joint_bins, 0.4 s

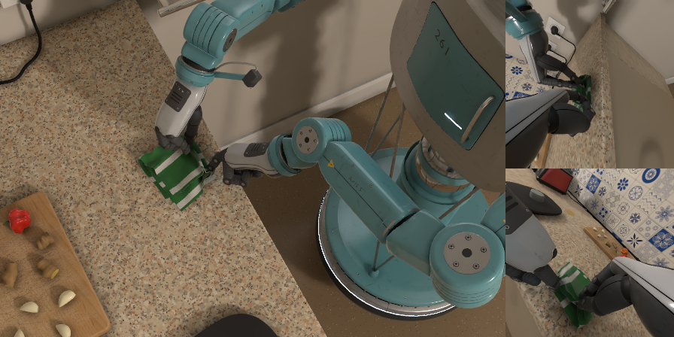R joints 44 19 -27 98 33 -85 15, 562 -135 940, -3 10 -99, 94 33 0, 0, tips 16 37 125, 22 49 125, 5 47 125. L joints 87 16 -100 99 40 -59 41, 510 -25 915, 25 19 -95, -62 79 -1, 0, tips 33 -78 94, 29 -110 121, 5 -40 64. Torso joints 318. Camera 788 434 2094, -24 -37 -90, -88 47 4

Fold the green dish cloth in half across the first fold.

127 130 130 127 128 129 128 0 128 128 128 128 128 128 128 128 128 128 128 128 128 128 128 128 0 128 128 128 128 128 128 128 128 128 128
